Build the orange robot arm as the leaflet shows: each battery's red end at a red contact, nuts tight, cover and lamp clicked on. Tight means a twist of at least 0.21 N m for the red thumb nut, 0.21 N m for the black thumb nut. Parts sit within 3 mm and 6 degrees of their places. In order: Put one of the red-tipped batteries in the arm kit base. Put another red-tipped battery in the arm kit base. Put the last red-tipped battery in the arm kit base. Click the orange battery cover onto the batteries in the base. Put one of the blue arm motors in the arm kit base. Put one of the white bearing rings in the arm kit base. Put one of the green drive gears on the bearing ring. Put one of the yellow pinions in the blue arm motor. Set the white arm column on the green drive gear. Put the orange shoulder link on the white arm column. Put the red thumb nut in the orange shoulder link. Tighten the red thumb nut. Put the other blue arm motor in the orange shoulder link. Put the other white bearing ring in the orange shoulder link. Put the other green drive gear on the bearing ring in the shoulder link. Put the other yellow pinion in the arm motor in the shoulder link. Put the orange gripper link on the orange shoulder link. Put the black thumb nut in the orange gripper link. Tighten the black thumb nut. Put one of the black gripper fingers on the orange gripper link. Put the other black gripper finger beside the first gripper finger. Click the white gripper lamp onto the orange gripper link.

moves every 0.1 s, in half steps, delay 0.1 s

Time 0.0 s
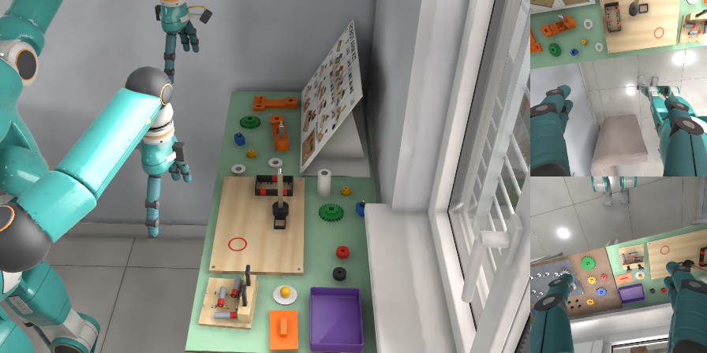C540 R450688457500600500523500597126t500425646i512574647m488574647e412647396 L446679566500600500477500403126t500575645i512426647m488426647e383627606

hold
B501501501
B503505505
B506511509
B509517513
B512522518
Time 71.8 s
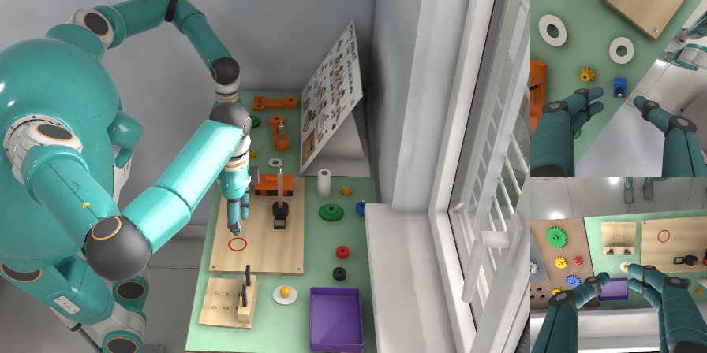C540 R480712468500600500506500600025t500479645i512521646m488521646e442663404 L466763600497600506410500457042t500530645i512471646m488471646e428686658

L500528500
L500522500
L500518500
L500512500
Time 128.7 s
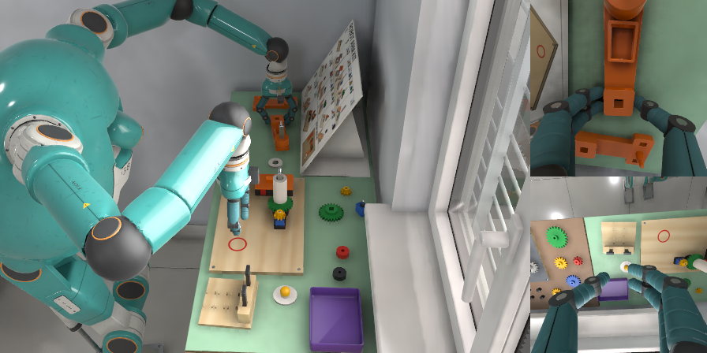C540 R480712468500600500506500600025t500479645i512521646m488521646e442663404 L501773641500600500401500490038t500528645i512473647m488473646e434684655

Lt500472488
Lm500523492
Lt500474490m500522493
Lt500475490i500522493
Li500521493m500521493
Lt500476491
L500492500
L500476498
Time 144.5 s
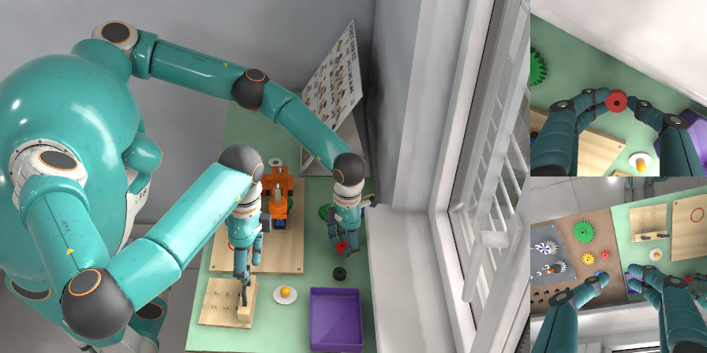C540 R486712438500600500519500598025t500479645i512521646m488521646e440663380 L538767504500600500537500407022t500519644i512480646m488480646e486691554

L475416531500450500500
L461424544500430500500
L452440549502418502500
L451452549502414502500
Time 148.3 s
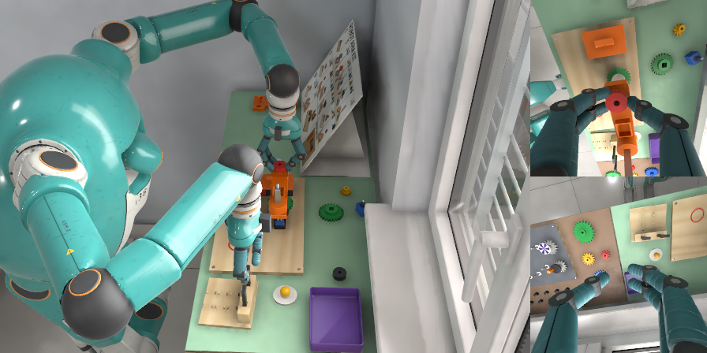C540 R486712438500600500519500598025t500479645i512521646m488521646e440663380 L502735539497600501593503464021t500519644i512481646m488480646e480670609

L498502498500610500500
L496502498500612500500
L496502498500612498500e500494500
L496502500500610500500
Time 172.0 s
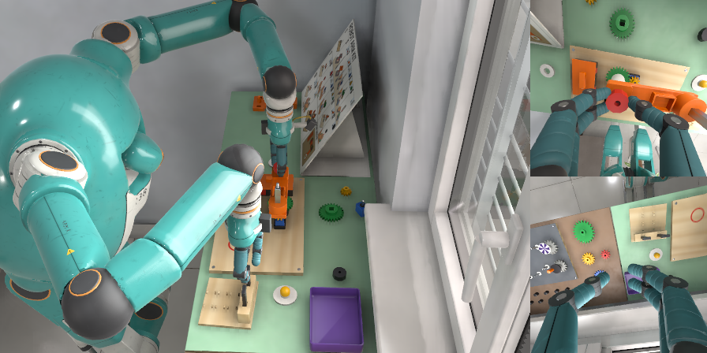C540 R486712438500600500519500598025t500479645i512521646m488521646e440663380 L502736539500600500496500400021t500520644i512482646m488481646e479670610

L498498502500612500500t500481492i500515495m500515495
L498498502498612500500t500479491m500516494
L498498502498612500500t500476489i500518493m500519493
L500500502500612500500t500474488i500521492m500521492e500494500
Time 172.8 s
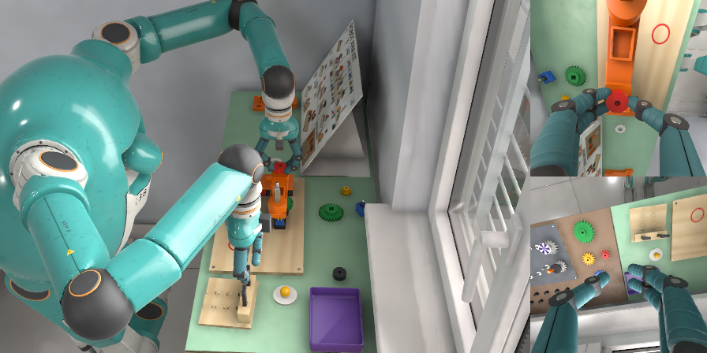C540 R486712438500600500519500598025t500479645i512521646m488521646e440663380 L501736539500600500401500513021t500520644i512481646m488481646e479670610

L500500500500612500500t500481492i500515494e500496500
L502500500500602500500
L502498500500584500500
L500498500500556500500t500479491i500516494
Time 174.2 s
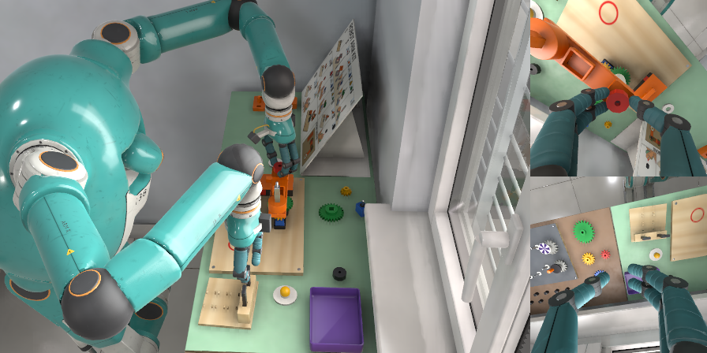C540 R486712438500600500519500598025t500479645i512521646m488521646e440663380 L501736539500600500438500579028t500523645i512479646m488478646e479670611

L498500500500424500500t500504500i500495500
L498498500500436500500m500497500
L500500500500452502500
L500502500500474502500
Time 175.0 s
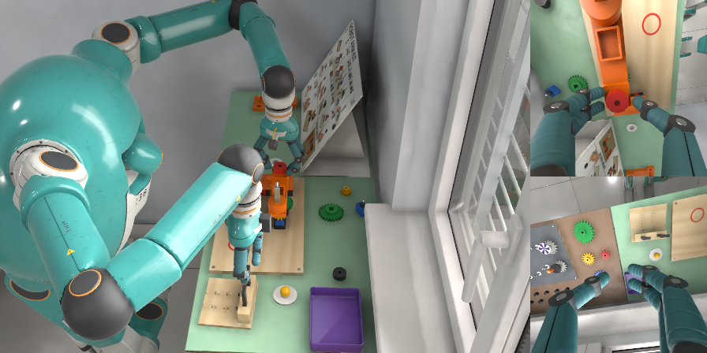C540 R486712438500600500519500598025t500479645i512521646m488521646e440663380 L501736539500600500403500525038t500528645i512473646m488473647e479669610

Lt500489500i500511500m500512500
Lt500498500i500502500m500502500
Lt500489496i500508497m500509497
Lt500479491i500516494m500516494
Lt500471486i500523491m500522491
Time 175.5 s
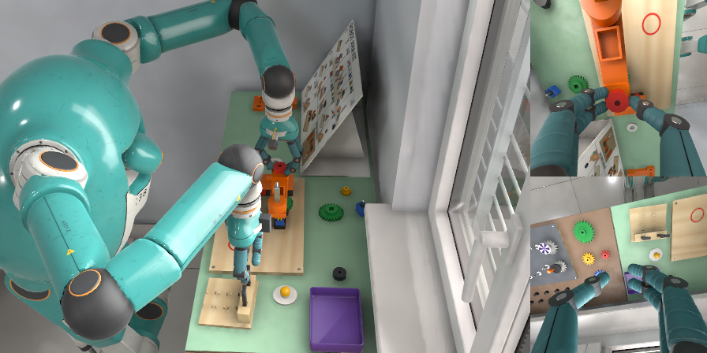C540 R486712438500600500519500598025t500479645i512521646m488521646e440663380 L501736539500600500403500525026t500522645i512479646m488479646e479669610

L500498498t500473487
Lt500472486i500523491m500522491
hold
hold
L500498500500508500500
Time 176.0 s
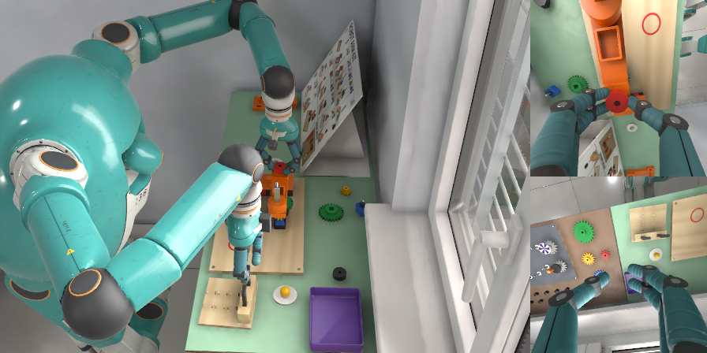C540 R486712438500600500519500598025t500479645i512521646m488521646e440663380 L501736539500600500403500525021t500519644i512481646m488481646e479670610

L500498500500522500500
L500498500500550500500
L500498500500586500500
L500498500500598500500
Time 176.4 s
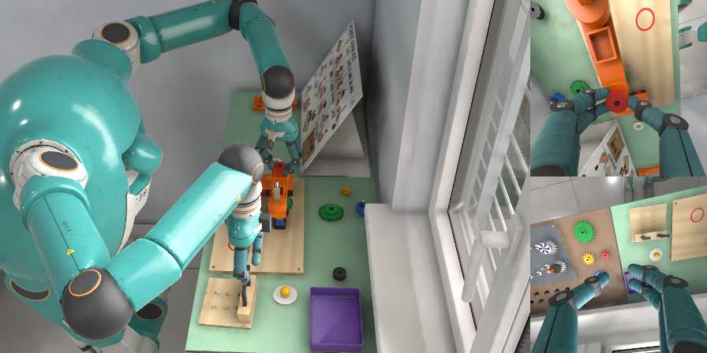C540 R486712438500600500519500598025t500479645i512521646m488521646e440663380 L501736540500600500410500543021t500519644i512481646m488481646e479670610

L500498498500588500500e500494498
L500498498500560500500
L500498498500528500500
hold
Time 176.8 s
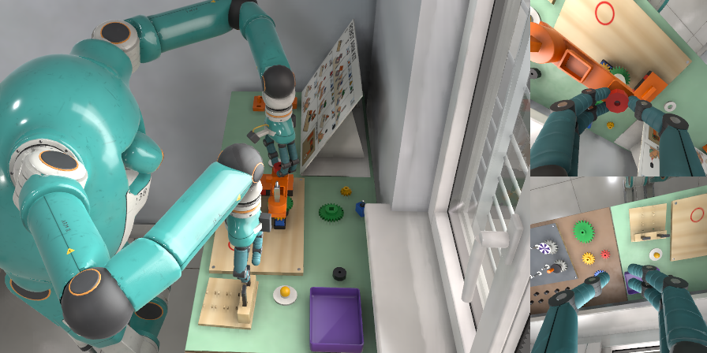C540 R486712438500600500519500598025t500479645i512521646m488521646e440663380 L501736540500600500451500587021t500520644i512481646m488481646e479669610

hold
R501512526500496498500t500504500i500497500m500496500 Lt500479491i500517494m500516494
R504524557502492496500t500505500i500496500 L498498498500498500500t500493497i500506498m500506498
R504530577503488494500m500495500 L498498498500486500500t500501500i500499500m500499500
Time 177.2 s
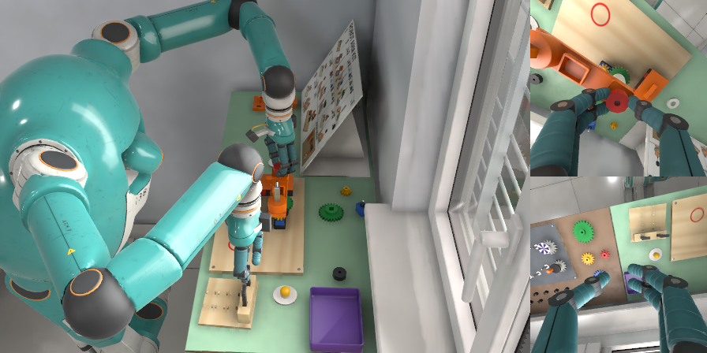C540 R486713440501600500518500598024t500479645i512520646m488520646e442664380 L501736540500600500454500589021t500520644i512481646m488481646e479669610

R503530587503486492500t500503500i500496500m500496500 L498500498500468500500t500502500i500498500m500498500
R504534591505482492500i500499500m500499500 L498500500500434500500t500502500i500497500m500497500
R506534591507478493500t500508497i500494498m500494498 L498500500500404500500t500503500i500495500m500496500
R506536591507478491500t500502500i500499500m500499500 L500500500500392500500t500505500i500495500m500494500
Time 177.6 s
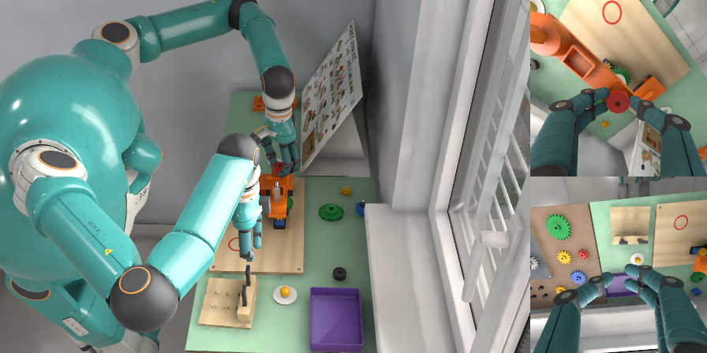C540 R487720459505600503507497600015t500484645i512516646m488515646e455671389 L501736539500600500432500574027t500523645i512479646m488478646e479669610

R506536591507478489500t500506498i500495499m500495499 L500500500500390500500i500496500e500496500
R504536591509476491500t500497501i500500501m500501501 L500500500500388500500i500497500
R506536591509476491500t500497501 L500500500500388500500
R508536591509478491500 L500500498500388500500t500501501i500499501
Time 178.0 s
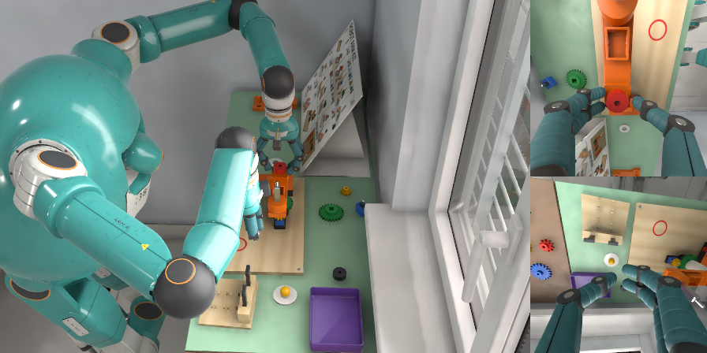C540 R488728479511599509489492599006t500489644i512512645m488512646e466680401 L501736539500600500400500501037t500527645i512474646m488473646e479669610

R507534587507480493500e536528560 L502500498500388500500
R504532579507484495500e528522557 L500500500500390500500e500496500
R501530570506488497500 L500500500500388500500
R502524557504492496500 L500498500500388500500
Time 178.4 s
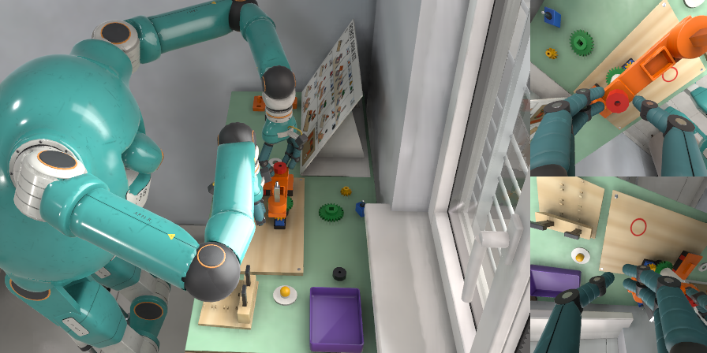C540 R489735498514598516474488596011t500485645i512513646m488513646e474686414 L501736539500600500432500427039t500529646i512473647m488472646e479670610

R502520540502494498500 L500502500500390500500
R504508521502494498500 L502500500500390500500
R506502505502494498500 L502500500500388500500e500496500
R506500497502494500500 L500500500500388500500
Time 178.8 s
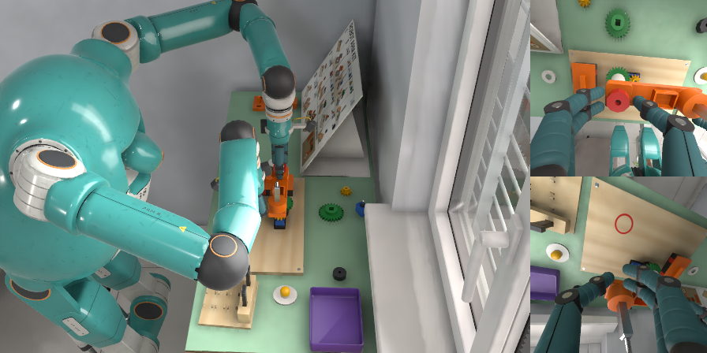C540 R489739507514597519468486594011t500485645i512513646m488513646e476690422 L502736539500600500508500400039t500529646i512473647m488472646e479670610

R506500497500494500500 L500500500500388500500
R508500497500494500500 L500500502500390500500
R508498497500494500500 L500500502500390500500
R504498498500496500500 L500500500500390500500e500496500
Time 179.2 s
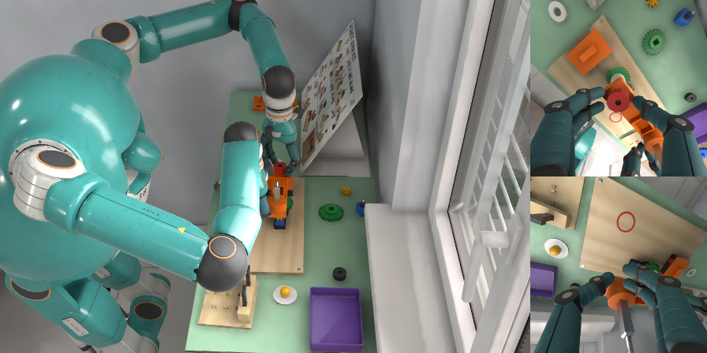C540 R491739507513597520464486592011t500485645i512513646m488513646e476689421 L502736539500600500579500439039t500529646i512473647m488472646e479670610

L500500500500388500500
L502500502500388500500
L502500502500388502500
L500500500500388502500
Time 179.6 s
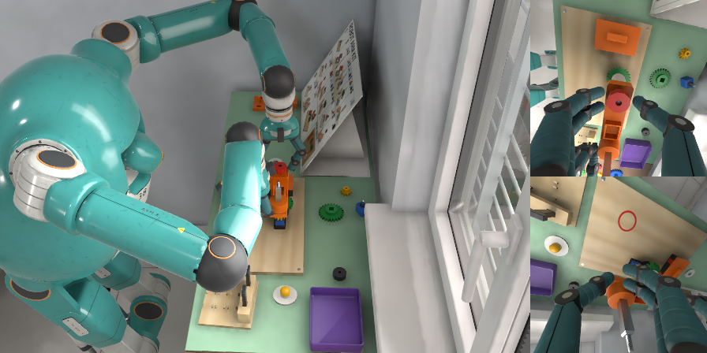C540 R492739506513597520462486592011t500485645i512513646m488514646e476689420 L502736539500600500598500518039t500529646i512473647m488472646e479670610

L498500500500392500500e500494500
L498500500500410500500
L500500500500432500500
L500500500500462500500
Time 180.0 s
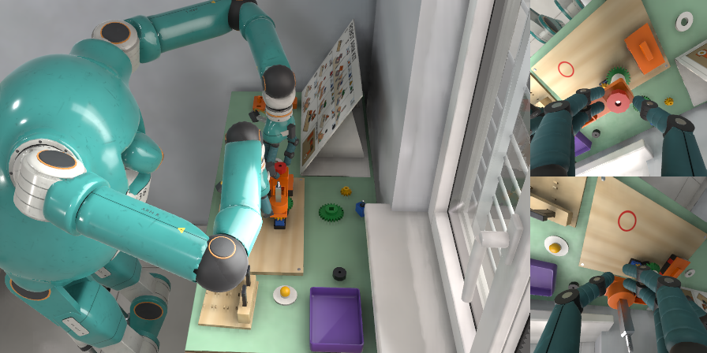C540 R492739506513597520462486592011t500485645i512513646m488514646e476689420 L501736540500600500558500581039t500529646i512473647m488472646e479670611

hold
hold
Lt500495500i500505500m500503501
Lt500488500i500512500m500511501
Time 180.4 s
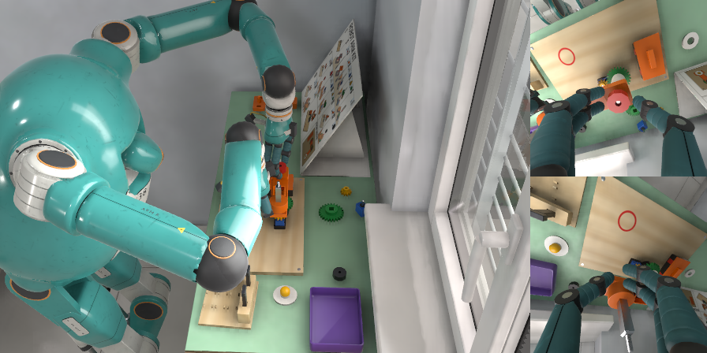C540 R492739506513597520462486592011t500485645i512513646m488514646e476689420 L501736539500600500544500590039t500529646i512473647m488472646e479670611

Lm500512500
Lt500492497i500507498m500506498
Lt500485493i500511495m500509496
Lt500480491i500514494m500512495
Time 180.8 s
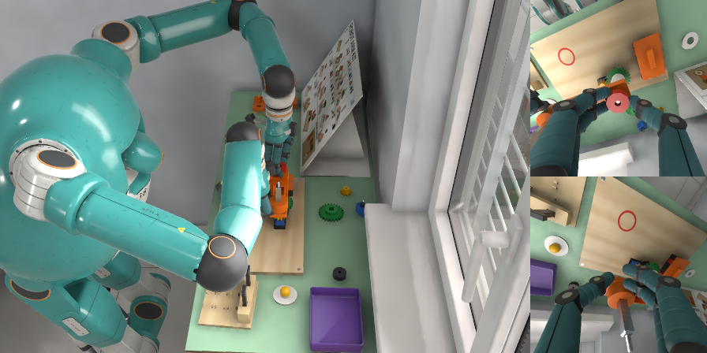C540 R492739506513597520462486592011t500485645i512513646m488514646e476689420 L502736540500600500544500590024t500522646i512481647m488480647e479670611

L500500498500502500500t500478490i500516493m500514494
L500498498500514500500t500474487i500520492m500518493
L500498498500532500500t500473486i500520491m500519492
L500498498500566500500t500471486i500522491m500521492
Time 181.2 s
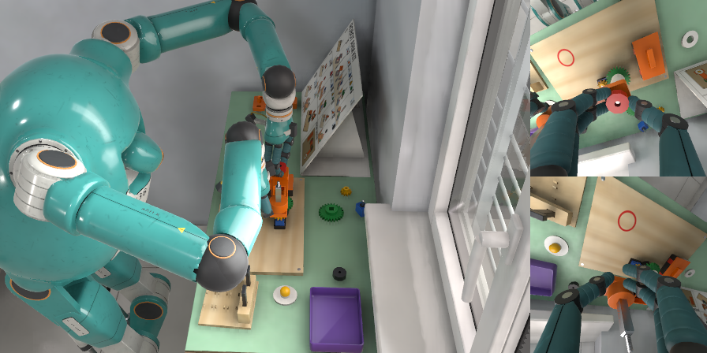C540 R492739506513597520462486592011t500485645i512513646m488514646e476689420 L502736540500600500548500588021t500520645i512482646m488481646e479670611

L500498498500596500500
L498498498500610500500
L498498498500614500500e502494498
L498498498500616500500
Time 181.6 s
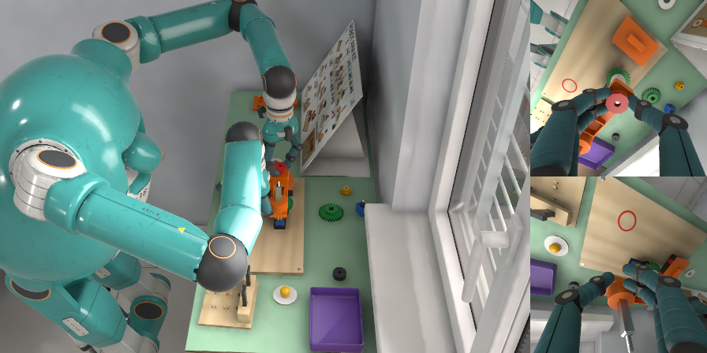C540 R492739506513597520462486592011t500485645i512513646m488514646e476689420 L502736540500600500590500544021t500520645i512482646m488481646e479671610

L498498498500614500500
L496498498500614500500
L496498498500614500500
L496498498500614500500e500494498
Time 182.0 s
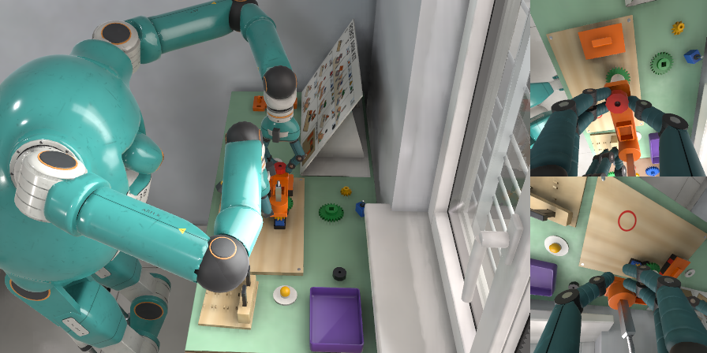C540 R492739506513597520462486592011t500485645i512513646m488514646e476689420 L502736539500600500592500462021t500520645i512482646m488481646e479670610

L496498498500614500500
L496498500500614500500
L496498500500616500500
L496498502500614500500
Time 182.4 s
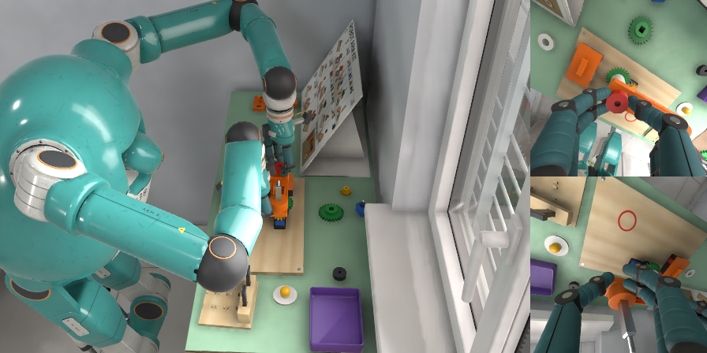C540 R492739506513597520462486592011t500485645i512513646m488514646e476689420 L502736539500600500533500406021t500520645i512482646m488481646e479670610

L496498502500614500500e498494502
L496498502500614500500
L498498502500610500500
L498498502500596502500
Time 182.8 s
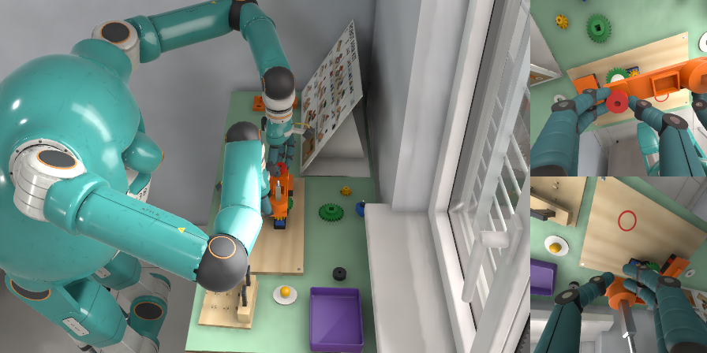C540 R492739506513597520462486592011t500485645i512513646m488514647e476689420 L502736539500600500452500412021t500520645i512481646m488481646e479670610

L498498502500576500500
L498498502500558500500
L500498502500542500500
L500498502500528500500
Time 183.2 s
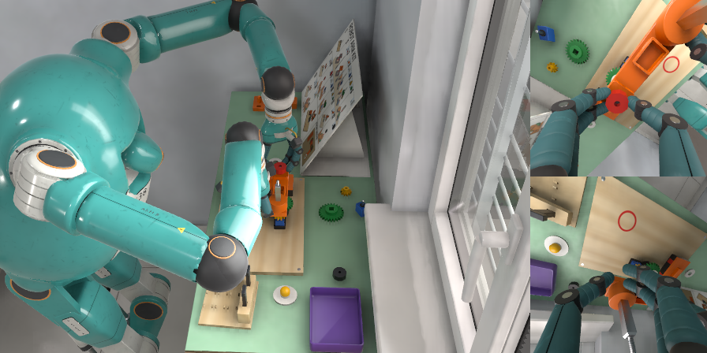C540 R492739506513597520462486592011t500485645i512513646m488514647e476689420 L501736539500600500411500454021t500519645i512481646m488481646e479670610

L500498502500518500500
L500498502500514502500
Rm500501500 L500498502500512502500
L500498502500512500500
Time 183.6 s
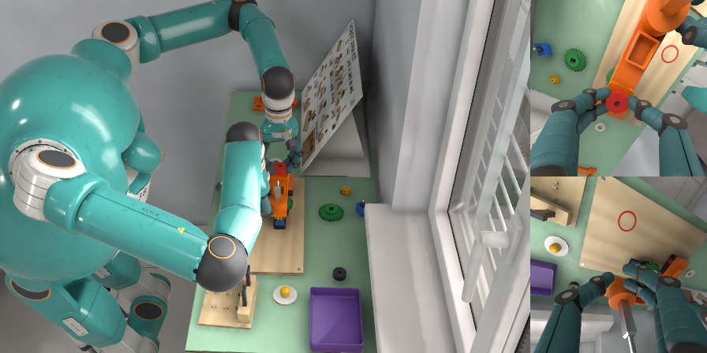C540 R491739506513597520462486592011t500485645i512513646m488514647e476689420 L501736539500600500405500468021t500519645i512481646m488481646e479670610

L500498502500512500500
L500498502500514500500
L500498502500514500500
L500498502500512500500
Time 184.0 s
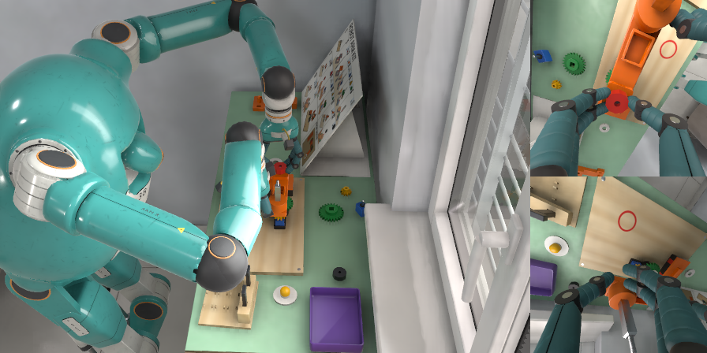C540 R491739506513597520462486592012t500485645i512513646m488514647e476689420 L501736539500600500403500476021t500519645i512481646m488481646e479670610

L500498500500512500500
Rm500499500 L500498500500514500500
L500498502500514500500e502492496
L500500500500498500500
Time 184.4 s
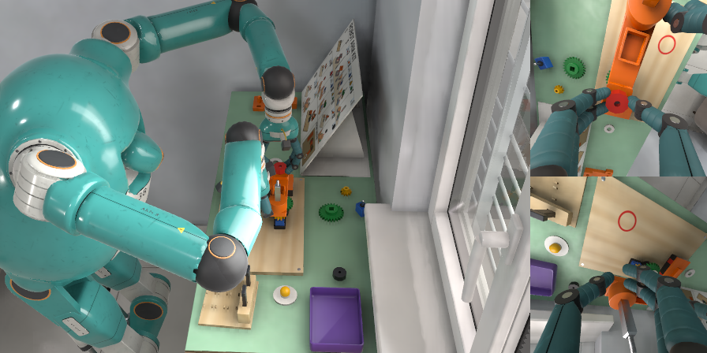C540 R491739506513597520462486592012t500485645i512513646m488514647e476689420 L501736539500600500401500485021t500519645i512481646m488481646e479670610

L500500500500492500500
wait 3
Lt500480492i500517494m500514495
Lt500494498i500505499m500504499
Lt500501500i500499500m500499500
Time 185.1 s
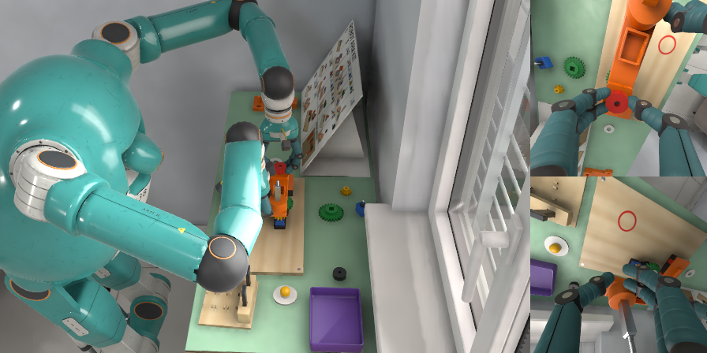C540 R491739506513597520462486592011t500485645i512513646m488514647e476689420 L501736539500600500401500483022t500520645i512481646m488481646e479670610

Lt500502500i500498500m500498500
Lt500503500i500497500m500497500
Lt500504500i500495500m500496500
Lt500506500i500493500m500494500
Li500495500
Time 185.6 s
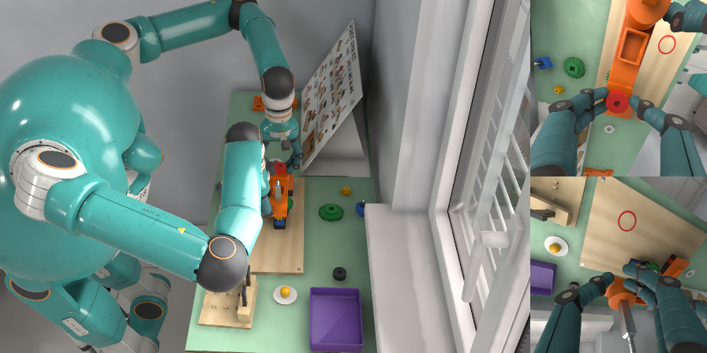C540 R491739506513597520462486592011t500485645i512513646m488514647e476689420 L501736539500600500401500483029t500524645i512477647m488477646e479670610

Lm500497500
hold
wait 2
R498500500500502500500 L502494500
R490500503500510500500 L506468499
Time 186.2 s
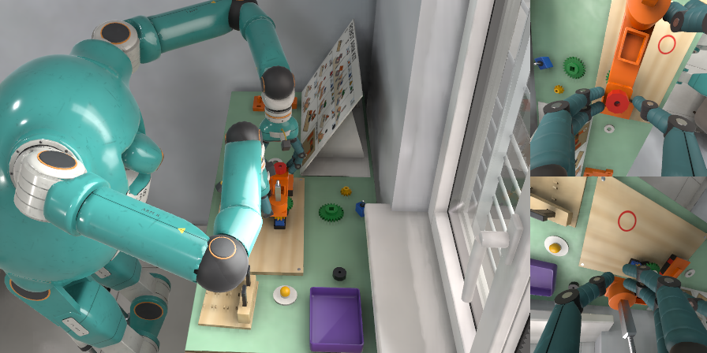C540 R491739506513597520462486592011t500485645i512513646m488514647e476689420 L501736539500600500401500483039t500528645i512472647m488473646e479670610

R484498498500514500500 L520448500498498500500
R487488472498508502500 L550462503492494499500
R494478443 L578492504486492499500
R496468421496500504500 L590522506482488496500
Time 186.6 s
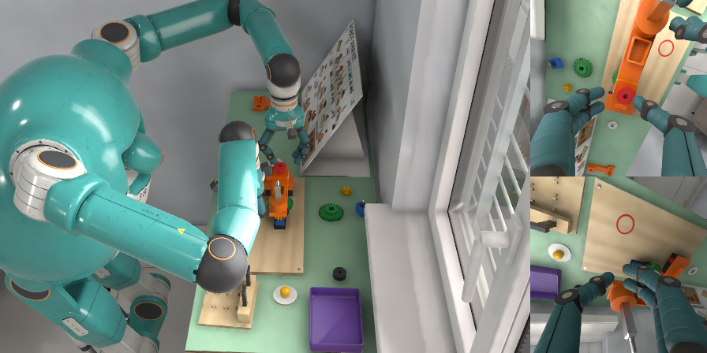C540 R489738504514597519469486594011t500485645i512513646m488514647e475689419 L507729539501600497402500481039t500528645i512472647m488473646e479667610

R496462409491498505500 L592540506481486494500
R494460407491498507500 L592548508479484494500
R492464407491498507500 L590548506477484493500
R492466405489496509500 L588548505477484491500
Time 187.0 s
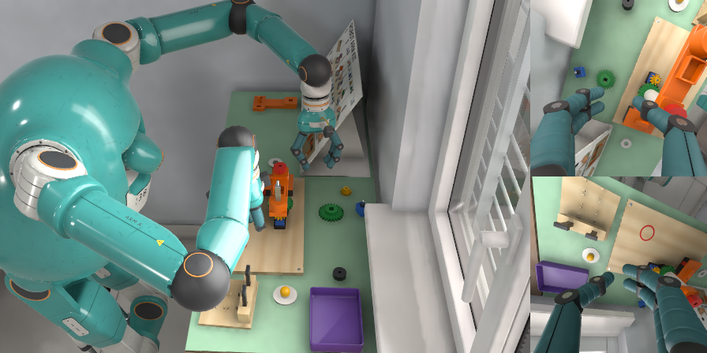C540 R488730485511598514469490594011t500485645i512513646m488514647e468682404 L527736541504598483404499472039t500528645i512472647m488473646e479673610

R494464403489496509500 L588550507479484490500
R496462407491498507500 L582558507481486490500
R496464409489498507500e445456452 L570564503483488492500
R498466409489496507500 L550566501487490493500
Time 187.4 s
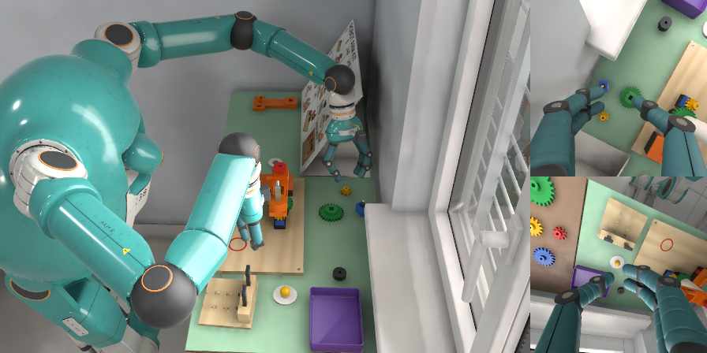C540 R487722465505600508467494594011t500485645i512513646m488514647e457673391 L545746542512594469408499461039t500528645i512472647m488473646e480683607

R497466411491498505500 L530560499493492493500
R494472421493498505500 L512554497496496498500
R497474435496498504500 L506534497
R499480452 L502518498
